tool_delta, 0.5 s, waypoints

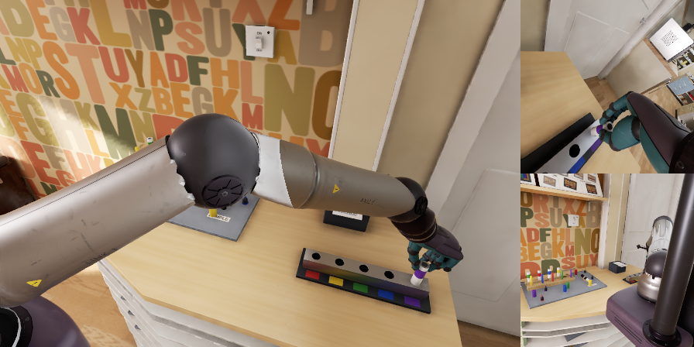R 352 545 413, 2 100 -2, 99 -1 14, 8, tips 13 33 124, 23 53 124, 5 60 125, -10 43 56, -22 42 51. Base. Camera 643, 0 59 80, 100 0 0

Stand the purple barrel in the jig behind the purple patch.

R500499510500500500492t498511496i500499500m501489495r500499500l501499501 B500500500
